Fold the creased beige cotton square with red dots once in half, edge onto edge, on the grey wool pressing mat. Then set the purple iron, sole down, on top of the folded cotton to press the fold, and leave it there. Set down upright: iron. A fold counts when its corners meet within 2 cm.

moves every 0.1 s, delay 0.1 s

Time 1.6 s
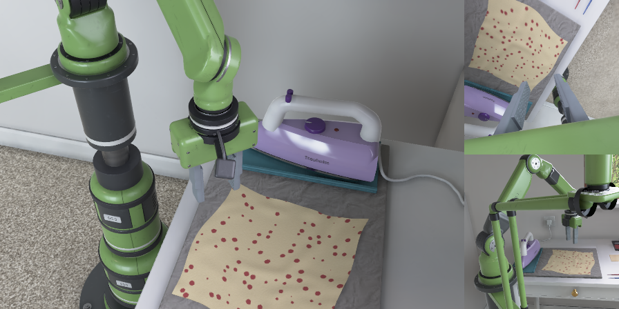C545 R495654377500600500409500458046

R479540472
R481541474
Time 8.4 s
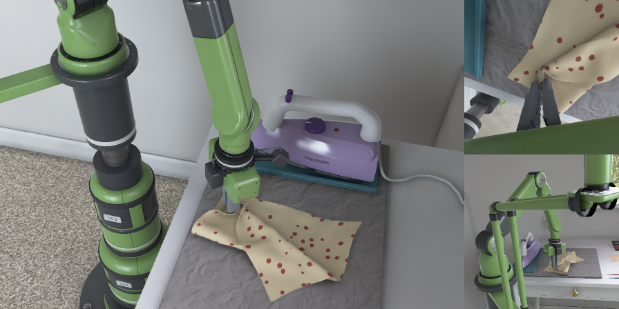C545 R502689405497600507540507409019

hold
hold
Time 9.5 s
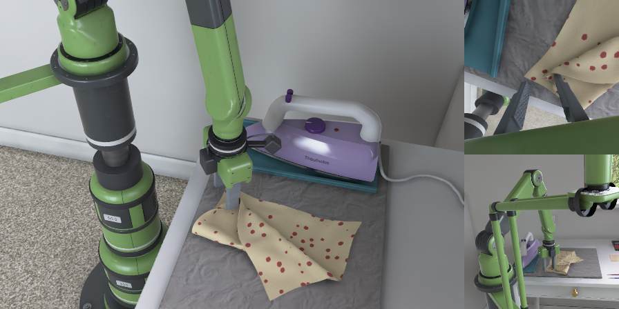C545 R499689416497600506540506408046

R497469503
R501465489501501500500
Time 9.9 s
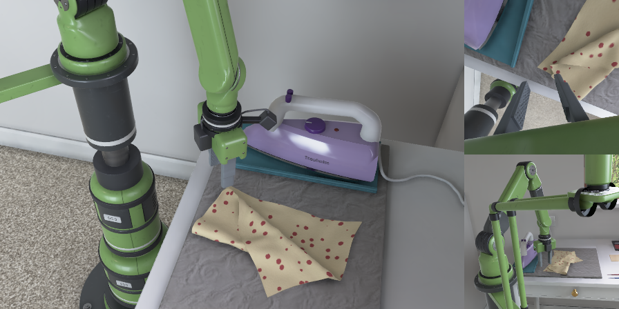C545 R498678416498600506539506408046

R508487480499516501500
R509492478498518501500
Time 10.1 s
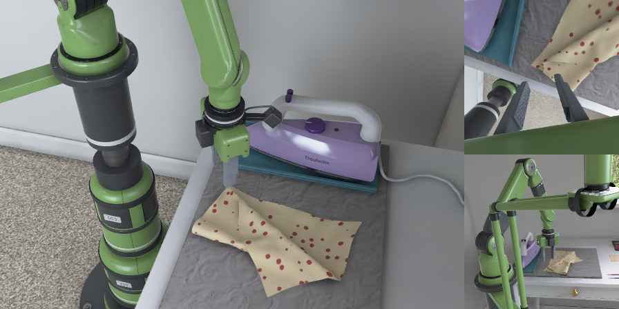C545 R500673412498600506534506406046

R511493476498518500500
R512494475498519500500
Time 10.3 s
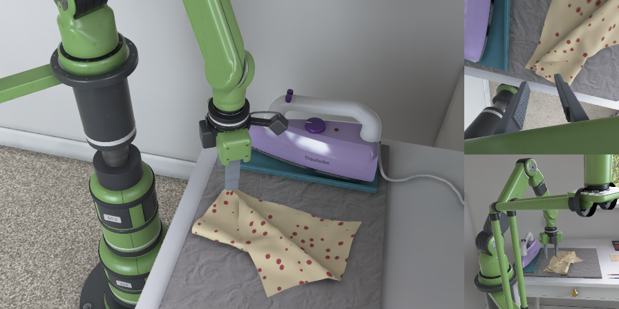C545 R502671407498600505521505402046

R511494474499519500500
R510495476499519500500
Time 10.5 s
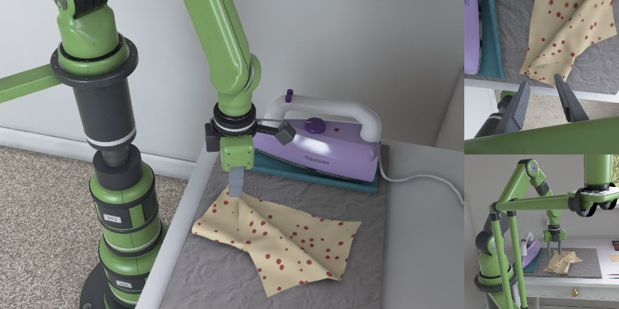C545 R504670402499600504507504400046

R510496478498518500500
R510497479498518500500
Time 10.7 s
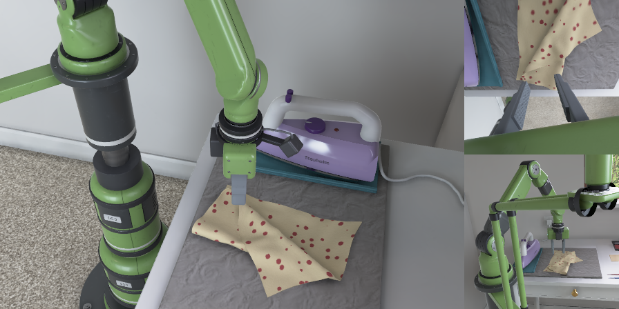C545 R506669397499600504493504400046

R510499478498518500500
R512502472498516500500
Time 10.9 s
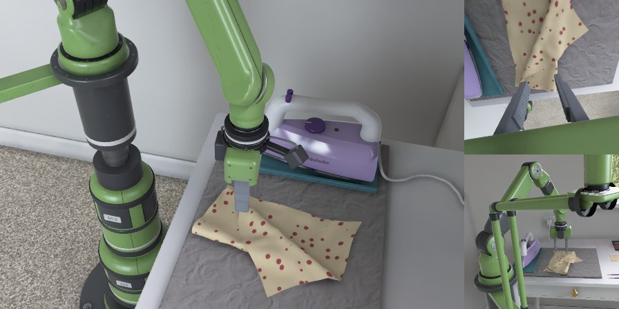C545 R509668392500600502480502402046

R515505466499514500500
R516510464499511500500
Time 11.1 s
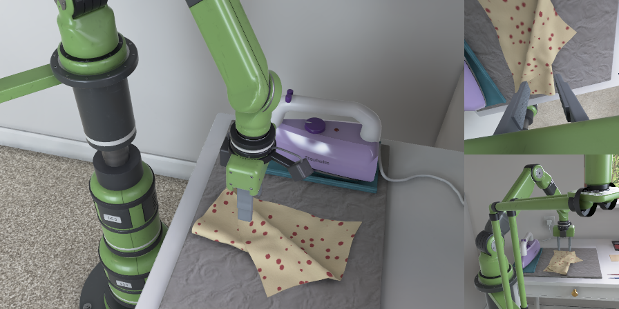C545 R511668387500600501468501405046

R515513465499510500500
R513516469499509500500
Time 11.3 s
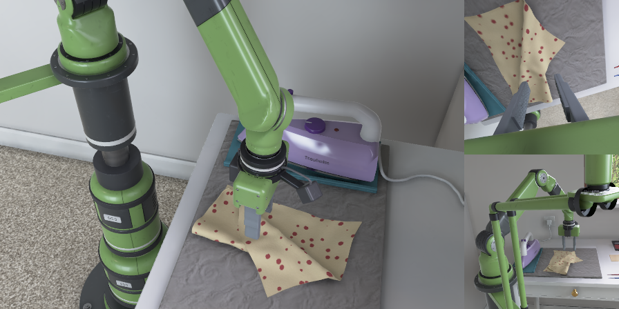C545 R515671377500600501458501409046

R511516474499508499500
R506511484
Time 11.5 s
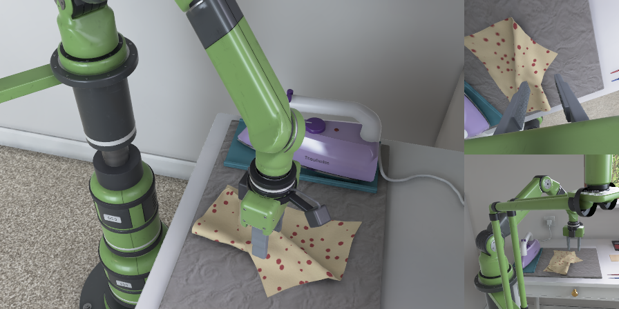C545 R517673372499600501453500412046

R502504494499501500500
R501500499
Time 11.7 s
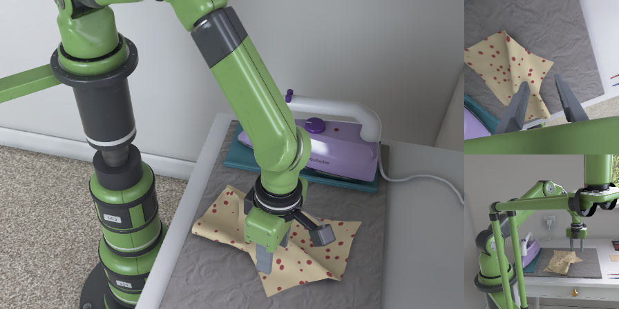C545 R519676368500600500450500414046

hold
R501501500
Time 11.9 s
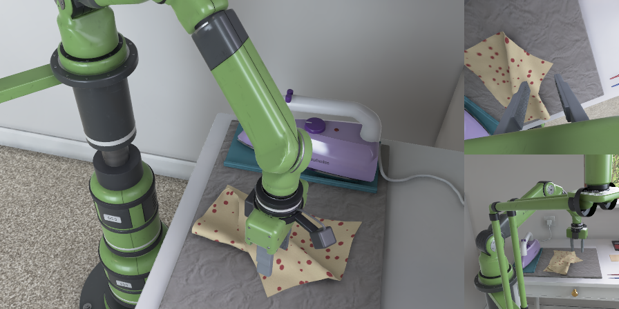C545 R519676368500600500450500414046

R502507500500497500500
R503514499500495499500
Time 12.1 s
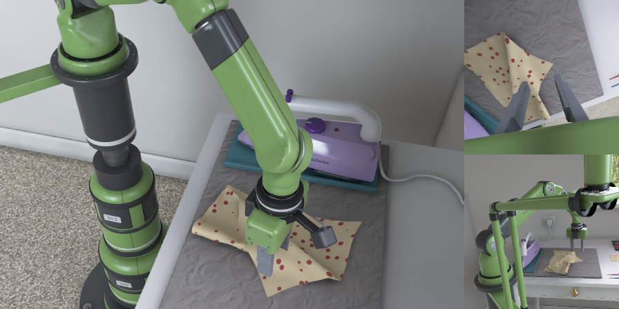C545 R519676368500600500450500413046

R503521498500494499500
R503525497500493500500
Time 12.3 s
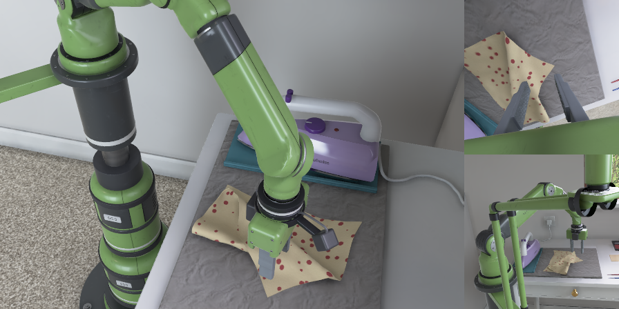C545 R520680368500600500454500411046

R502524499
R501521500
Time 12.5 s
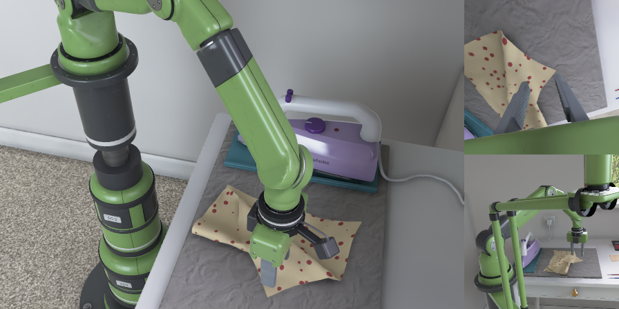C545 R520686367500600500458500409046

R501515500
R501510499
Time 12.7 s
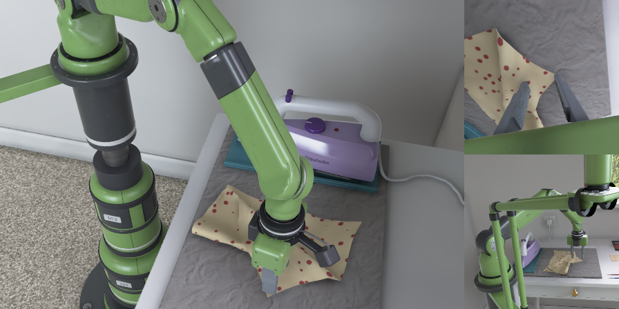C545 R520690368500600500459500409046

hold
hold
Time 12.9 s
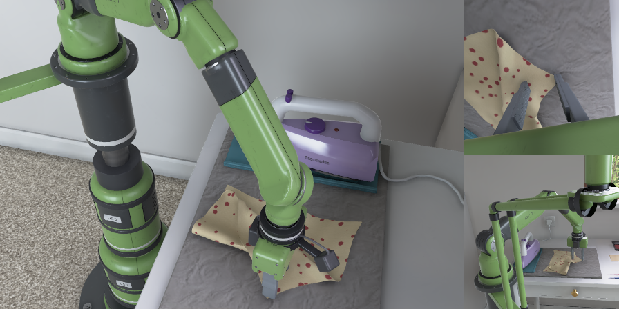C545 R521691367500600500459500409046

hold
hold
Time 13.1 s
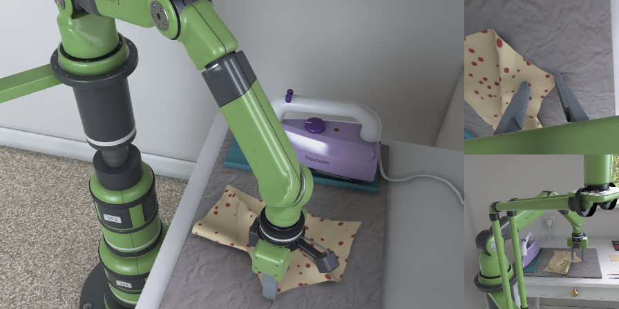C545 R521691367500600500459500409046

R502502505500500500490
R504503510500500500490
R505503514500500500490
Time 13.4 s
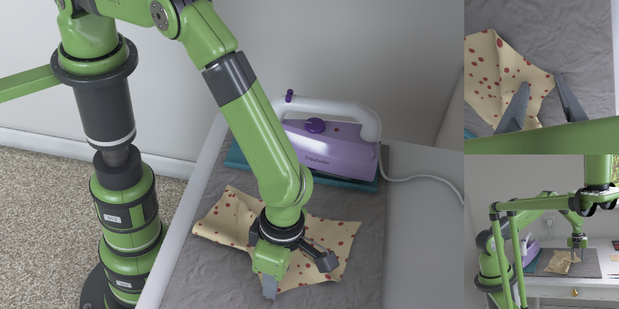C545 R521691368500600500459500409045

R505502513500500500490
R503502508500500500490
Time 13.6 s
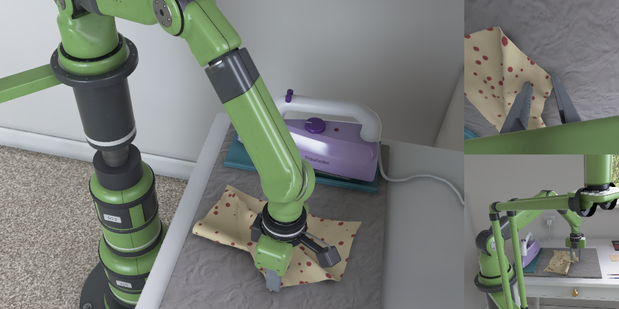C545 R522691370500600500459500409035

R501501503500500500490
R500501501500500500490
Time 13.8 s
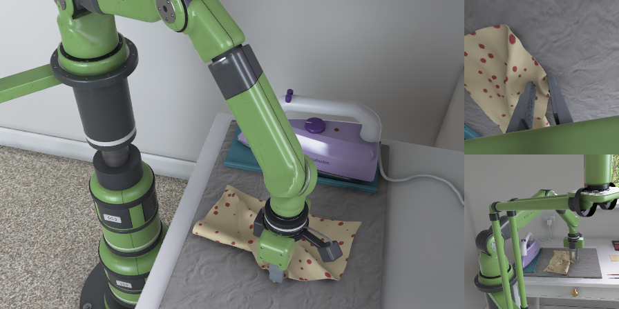C545 R523692372500600500459500409022

R500500500500500500491
R500500499500500500493
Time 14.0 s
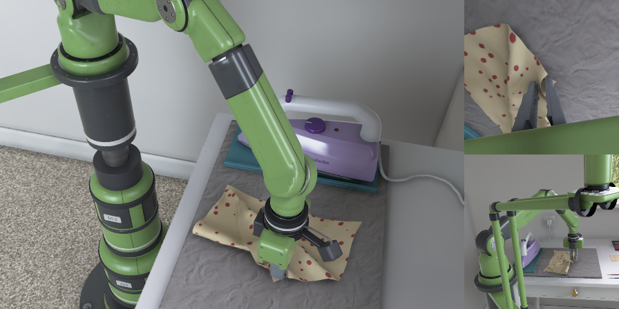C545 R523692373500600500459500409012

hold
R500500500500500500495
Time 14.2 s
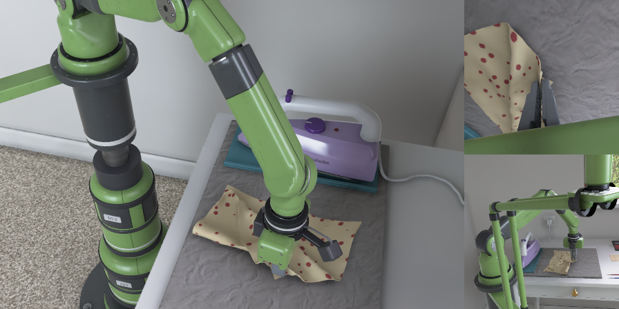C545 R523692373500600500459500409005

hold
hold
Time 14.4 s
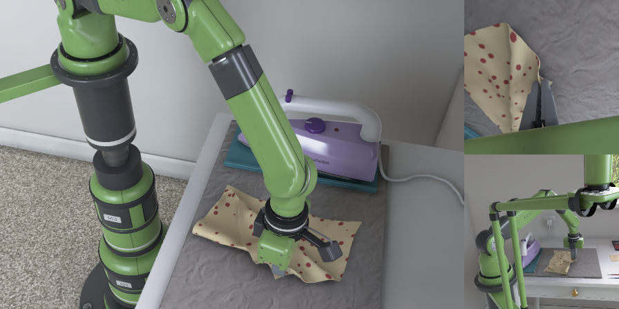C545 R523692373500600500459500409003

hold
hold
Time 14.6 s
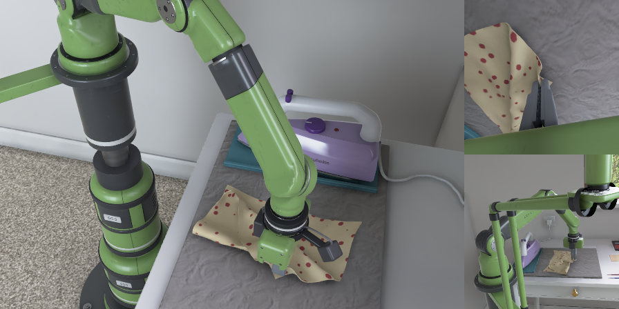C545 R523692373500600500459500409002

R502492502500502500500
R503484506500504500500
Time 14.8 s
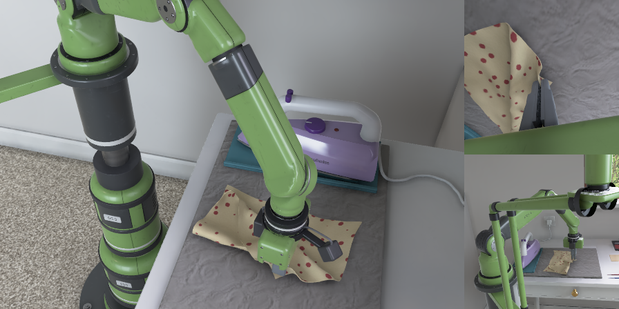C545 R523691373500600500458500409002

R506478511500507500500
R509477515501509499500
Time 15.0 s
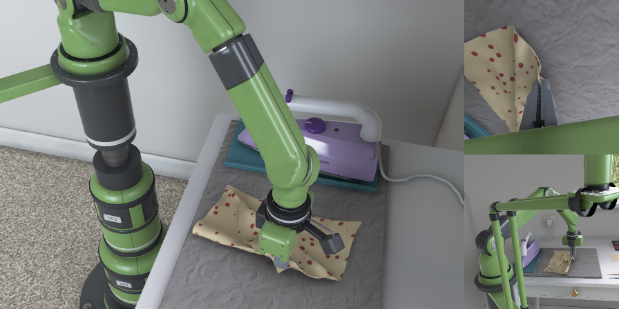C545 R524688374500600500455500411002

R512480517501513499500
R513486517502515499500
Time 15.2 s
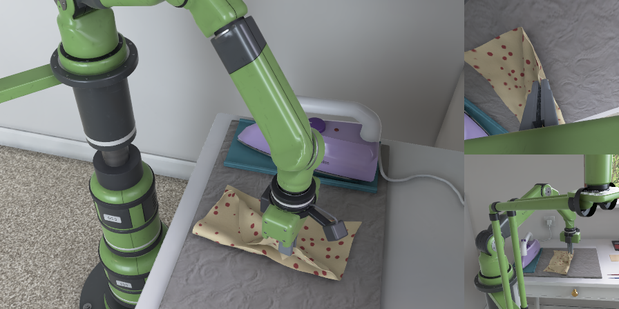C545 R527682378502600500446501416002

R515490519502517499500
R517494520501517499500
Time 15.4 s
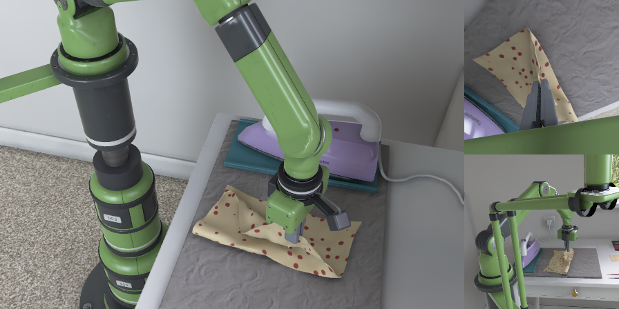C545 R529680381502600501439502421002

R520500521501517499500
R520505520501517499500
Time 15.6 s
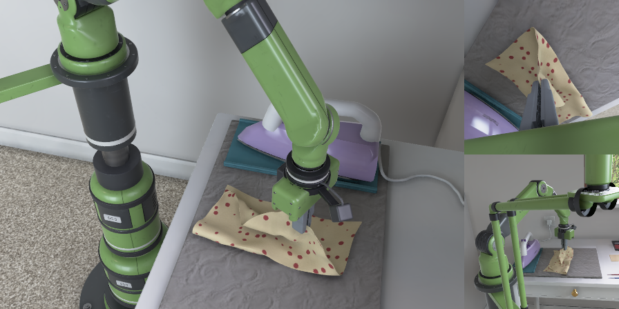C545 R534679387503600502427503432002

R521511518502517498500
R521514516502516498500
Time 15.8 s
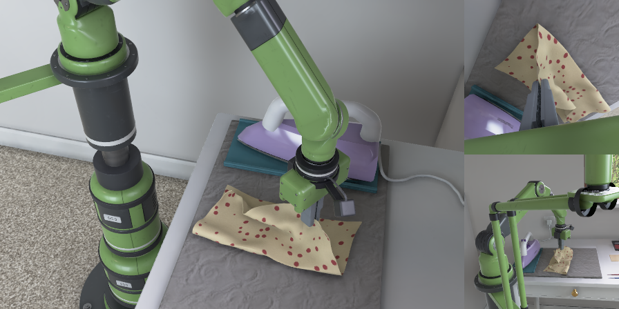C545 R537681390504600502421504439002

R520517514501515499500
R520517511501514499500
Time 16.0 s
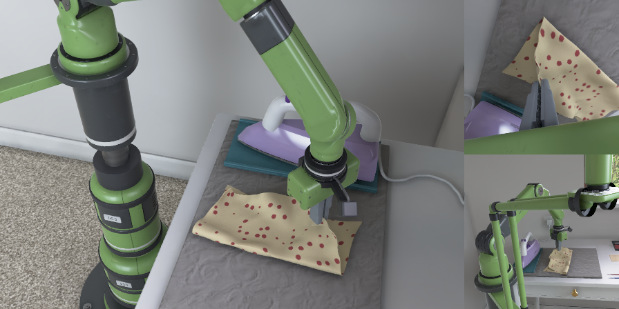C545 R543685394505600503413506451002

R518514508501510499500
R516510505500505499500
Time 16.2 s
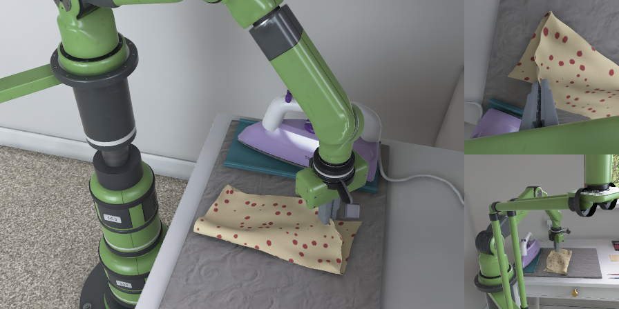C545 R546688396506600503409507458002

R511505503500502499500
hold
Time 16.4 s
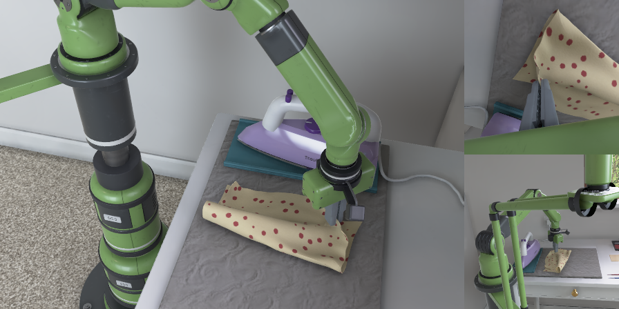C545 R549689396506600503409507460002

hold
hold
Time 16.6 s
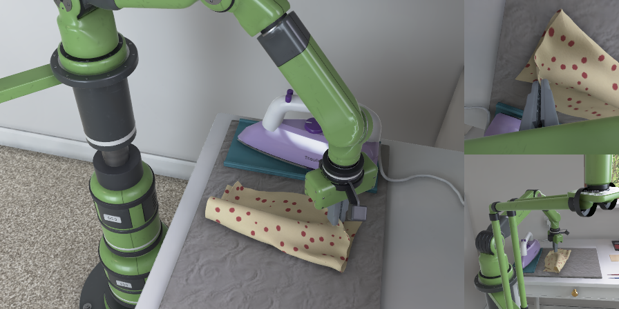C545 R549689396507600503409507460002

R499500500500500500538
hold
R500500500
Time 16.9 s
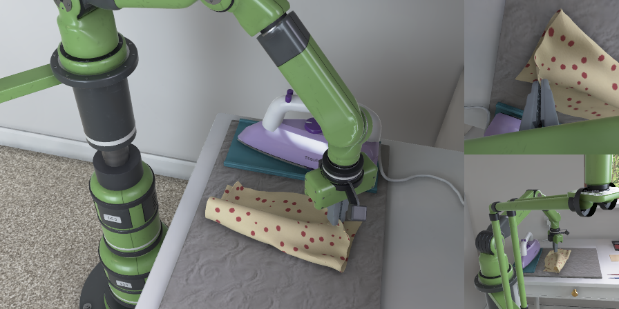C545 R549689396507600503409507460005

hold
hold
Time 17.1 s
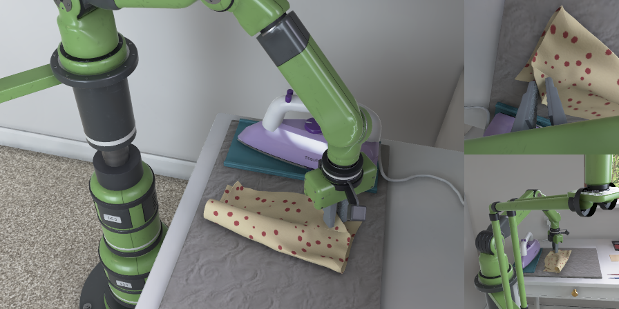C545 R549689396507600503409507460023

hold
R501500500
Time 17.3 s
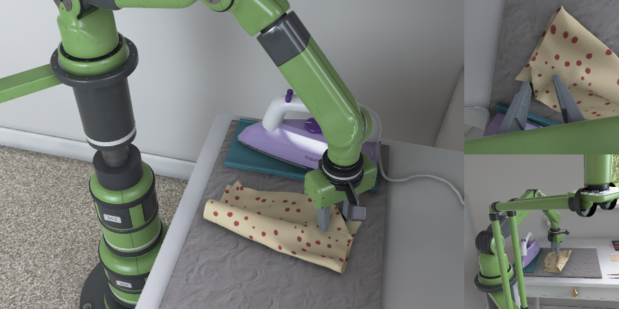C545 R549689396507600503409507460041

R506501501
R511502503499500501500
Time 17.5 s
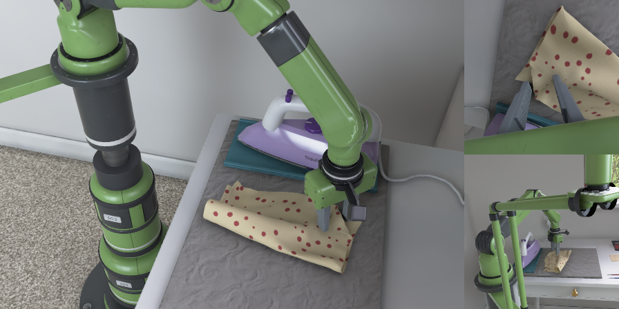C545 R549689396507600503409507460041

R517501504
R521500505
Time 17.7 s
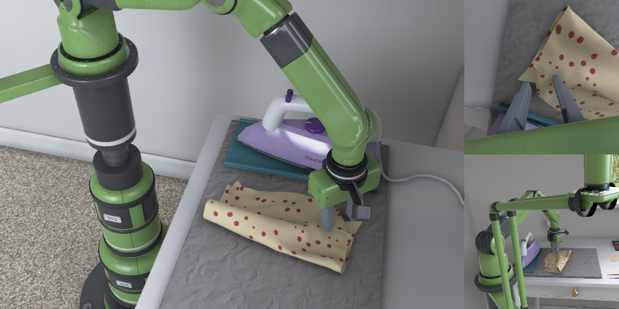C545 R552690397506600502409506460041

R525500507
R526498506
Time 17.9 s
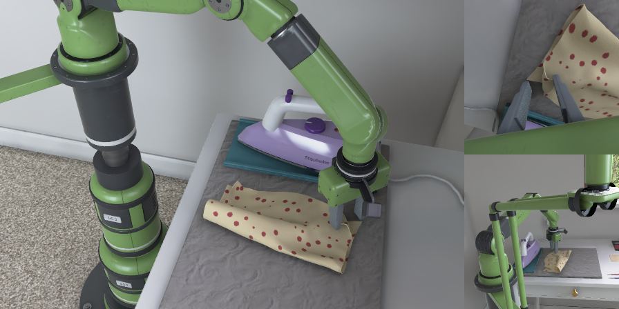C545 R556690398506600502409506460041

R517487501
R504474494
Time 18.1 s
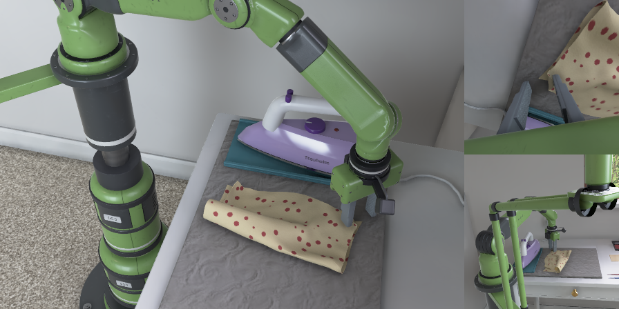C545 R561690399506600502409506460041

R493466488
R486466485
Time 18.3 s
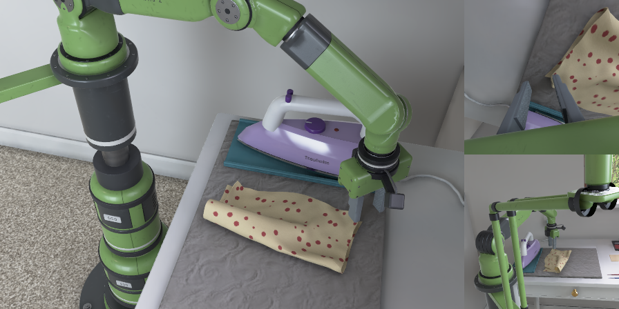C545 R562683398506600502409506460041

R482469484
R480471484
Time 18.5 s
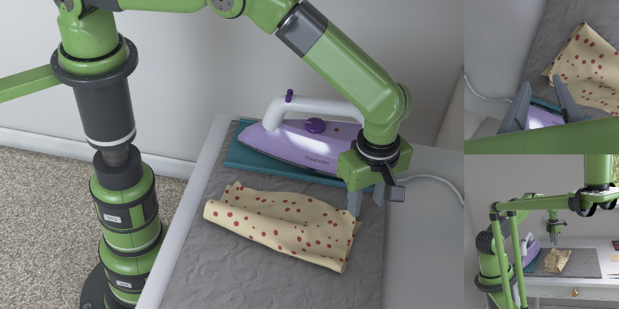C545 R560677395506600502409506460041

R479474485
R481478487
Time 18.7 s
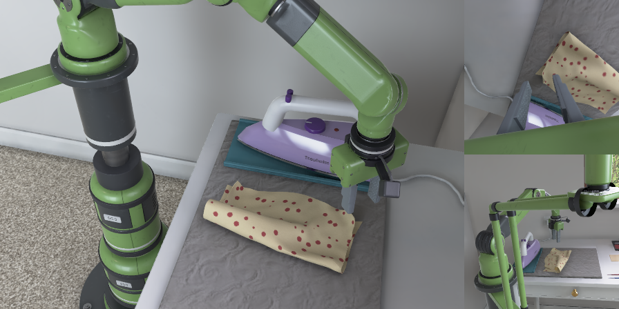C545 R555669391506600502409506460041

R489487492
hold
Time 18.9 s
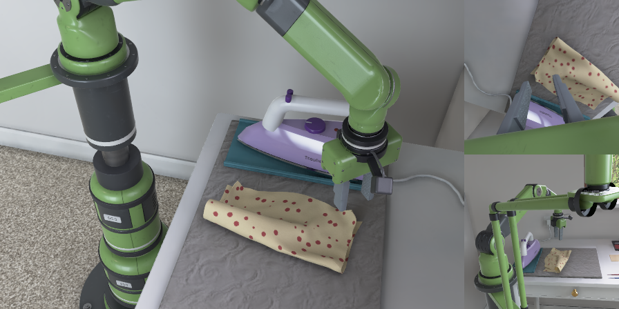C545 R551665389506600502409507460041

R500500500
hold
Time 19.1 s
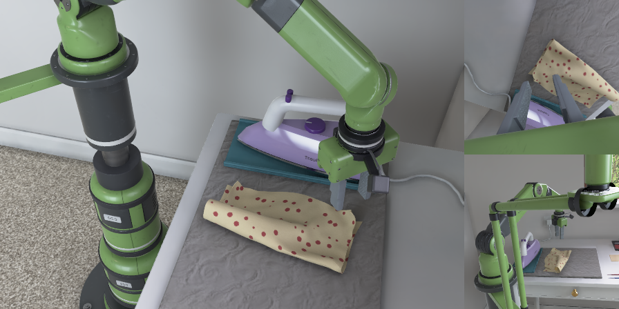C545 R551665388506600502409506460041

R499500501500501500530
R494501504500504500500
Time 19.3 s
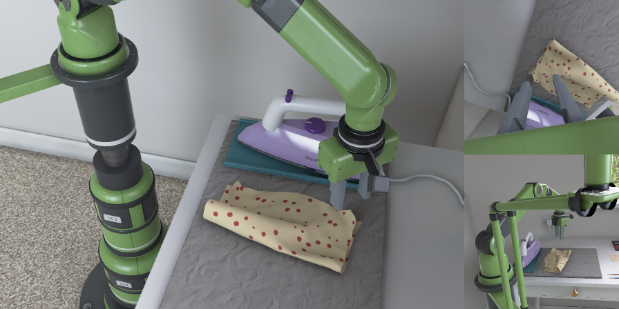C545 R550665388506600502408506460041

R488503507500508501500
R481505511500512501500
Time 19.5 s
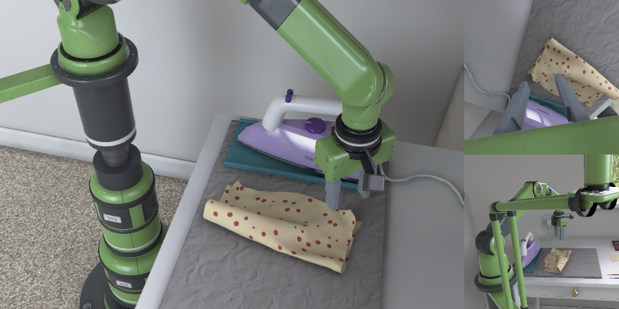C545 R549665389506600502407506464054

R476505514500514501500
R472505516500517501500
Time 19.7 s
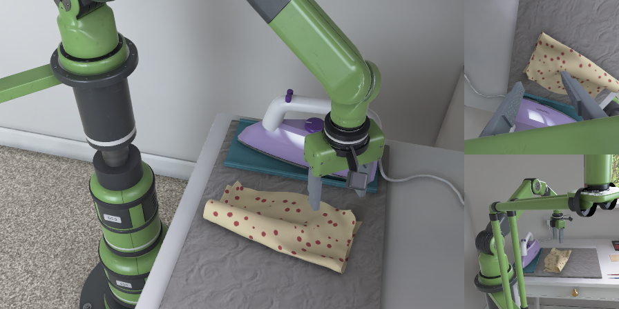C545 R543667393505600501403505475071

R470506516501518502500
R470507517501518502500
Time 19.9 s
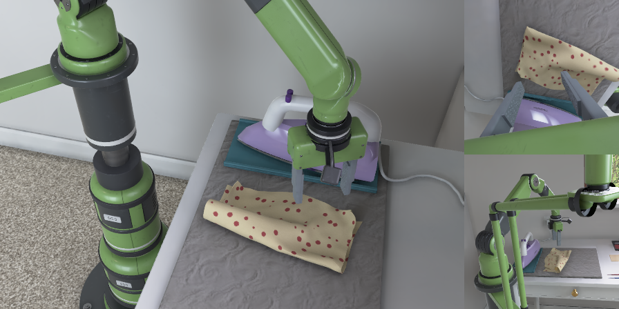C545 R537668396504600501401505488071

R470507517500519502500
R474506515500519502500
